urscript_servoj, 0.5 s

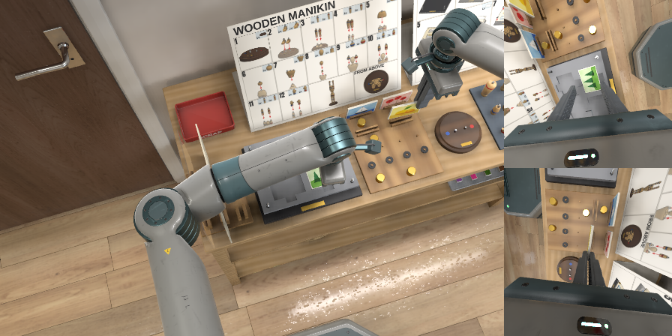R joints 90 46 -96 81 93 -86 -53, 676 -361 125, -4 2 -100, 100 -5 -4, 4. L joints 79 8 -84 95 71 -90 -13, 592 -90 108, 15 -8 -99, -98 14 -16, 60. Torso joints 666. Base. Camera 218 136 1233, 35 -5 -94, -28 -96 -5
servoj([1.5757, 0.8100, -1.6743, 1.4171, 1.6263, -1.4948, -0.9216]) # right
rq_move(247) # right
servoj([1.3754, 0.1335, -1.4695, 1.6504, 1.2317, -1.5694, -0.2271]) # left
rq_move(135) # left
set_torso([0.666])
set_base([0.000, 0.000, 0.0000])

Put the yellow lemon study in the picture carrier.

servoj([1.5310, 0.6861, -1.6124, 1.2826, 2.0376, -1.6729, -0.4865]) # right
rq_move(255) # right
servoj([1.3773, 0.3015, -1.5134, 2.0542, 0.8299, -1.3197, -0.4133]) # left
set_base([0.000, 0.000, 0.0003])
